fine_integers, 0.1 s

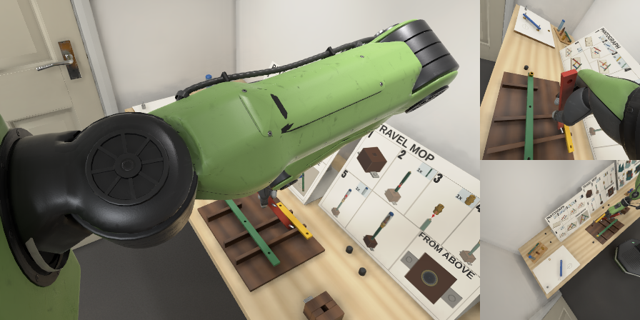R 388 -421 144, 0 -1 -100, 96 -29 0, 12, tips 15 33 124, 21 61 125, 4 60 126, -12 61 121. Base. Camera -156 -191 755, 74 -23 -64, -30 -96 0
38813,-42062,14391,25233,18627,-27,1220,1520,3338,12407,2112,6072,12499,394,6045,12564,-1220,6055,12148,0,0,0

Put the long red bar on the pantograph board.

38793,-42097,14410,25300,18568,-46,1201,1528,3324,12409,2111,6079,12498,396,6030,12564,-1220,6068,12124,1,0,-1
